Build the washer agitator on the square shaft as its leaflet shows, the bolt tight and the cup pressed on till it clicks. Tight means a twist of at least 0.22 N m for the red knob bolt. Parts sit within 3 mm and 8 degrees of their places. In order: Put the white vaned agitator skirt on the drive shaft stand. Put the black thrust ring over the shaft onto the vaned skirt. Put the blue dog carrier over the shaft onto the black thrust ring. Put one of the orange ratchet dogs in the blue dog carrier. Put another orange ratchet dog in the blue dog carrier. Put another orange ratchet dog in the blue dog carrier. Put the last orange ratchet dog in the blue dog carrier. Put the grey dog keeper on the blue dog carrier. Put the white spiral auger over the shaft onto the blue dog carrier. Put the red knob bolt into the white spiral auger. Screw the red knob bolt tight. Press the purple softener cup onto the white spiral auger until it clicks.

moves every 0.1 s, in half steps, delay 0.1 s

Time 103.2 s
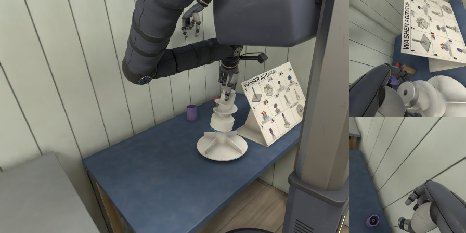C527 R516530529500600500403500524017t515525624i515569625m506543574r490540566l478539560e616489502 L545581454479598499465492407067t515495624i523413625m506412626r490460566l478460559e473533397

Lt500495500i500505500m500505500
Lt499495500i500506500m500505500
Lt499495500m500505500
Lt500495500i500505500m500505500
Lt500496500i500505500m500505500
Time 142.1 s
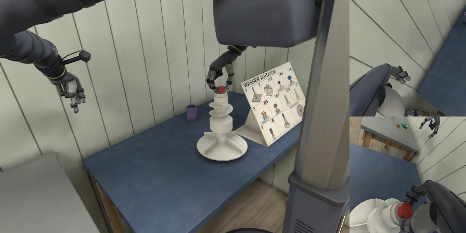C527 R538574454500600500403500476035t513522624i524573625m505571626r490543556l478542551e632504491 L408566424500600500519500402067t515495624i524412625m506412625r490460566l478461559e431493327

R498500501498420501500t502497500i500501500m502504499r500498507l501498506e455466536
R498498501498420501500t501500500i500498500m501502500
R498498501500412500500m500500501l500500503
R499500498499402498500i500499500r500500502l500500502
R499498498499396498500r500500502l500500502
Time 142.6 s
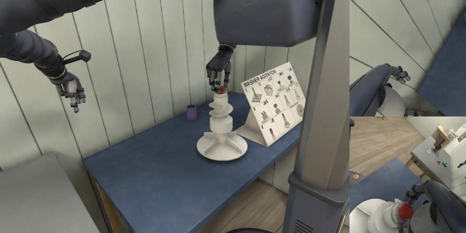C527 R538574454500600501447500415041t515519624i524574625m507575625r490541563l478540557e617500499 L408566424500600500519500402067t515495624i524412625m506412625r490460566l478461559e431493327

R499498498500396500500r500500502l501499502
R500500500500396500500
R500500500500394500500r500499501e396506510
R500500500502394499500
R500500500502396499500
